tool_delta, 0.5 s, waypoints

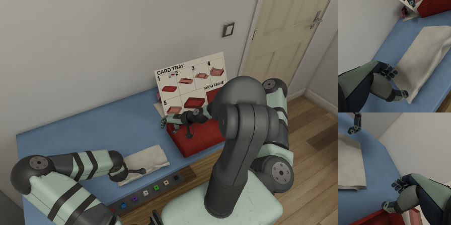R -2 822 707, -26 96 11, -87 -29 39, 43, tips 13 13 104, 18 68 106, 3 69 105, -11 69 103. L -195 851 494, -1 100 3, 34 3 -94, 47, tips 12 -10 105, 18 -69 106, 3 -69 105, -10 -70 102. Base. Camera 911, 0 71 71, 100 0 0

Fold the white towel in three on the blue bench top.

R530509517502492525496t500501500i500497500m500497500r500497500 L511451511499500502505t500503500i500497500m500498500r500497500 B500500500
